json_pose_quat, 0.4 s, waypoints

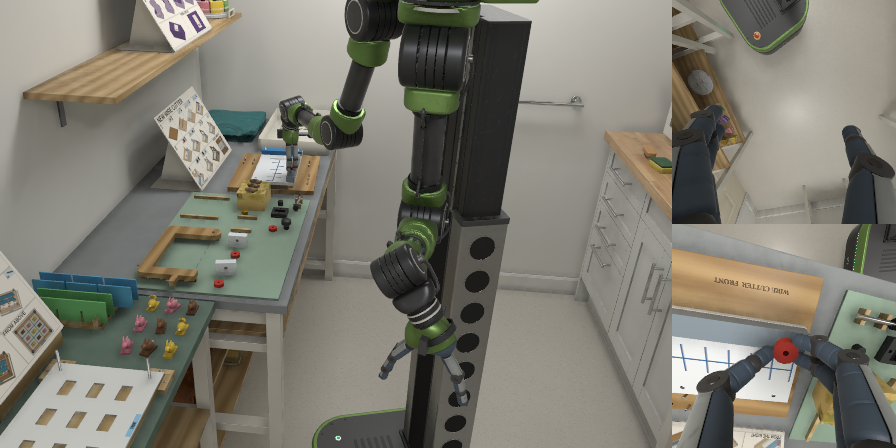R 223 -764 98, 0 3 -100, -2 100 3, 19, tips 0 -19 145, 12 17 146, -12 17 146. L 137 486 168, 0 -6 -100, -78 62 -4, 126, tips 0 75 145, 12 -74 147, -12 -74 147. Base. Camera 482 1324 949, -18 -87 -46, -98 19 3
{"right": {"position": [0.223, -0.764, 0.098], "rotation": [0.000, -0.010, 1.000, 0.017], "gripper": 0.019, "thumb": [0.000, -0.019, 0.145], "index": [0.012, 0.017, 0.146], "middle": [-0.012, 0.017, 0.146]}, "left": {"position": [0.137, 0.486, 0.168], "rotation": [0.014, 0.434, -0.900, 0.026], "gripper": 0.126, "thumb": [0.000, 0.075, 0.145], "index": [0.012, -0.074, 0.147], "middle": [-0.012, -0.074, 0.147]}, "base": [0.000, 0.000, 0.000]}

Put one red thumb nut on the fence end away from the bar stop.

{"right": {"position": [0.223, -0.763, 0.085], "rotation": [0.000, -0.010, 1.000, 0.016], "gripper": 0.004, "thumb": [0.000, -0.008, 0.141], "index": [0.012, 0.007, 0.142], "middle": [-0.012, 0.009, 0.144]}}
